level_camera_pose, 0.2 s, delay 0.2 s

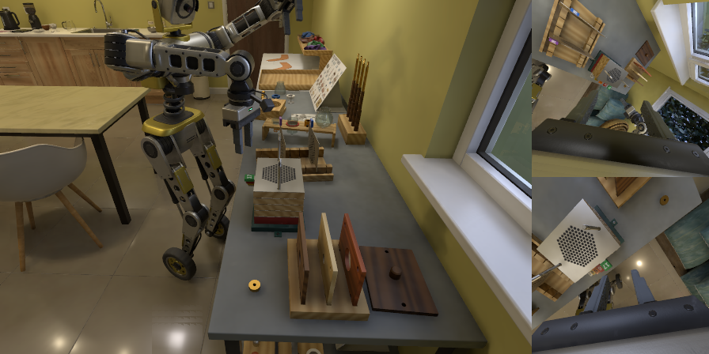R -59 365 714, 0 100 0, -46 0 -89, 38. L 89 106 1076, 7 82 -57, 37 -56 -74, 75. Base. Camera 653, 0 55 84, 100 0 0
R485591428500600500454500411038 L522527519507582443537444426075 B500500500

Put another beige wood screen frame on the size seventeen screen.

B500500578
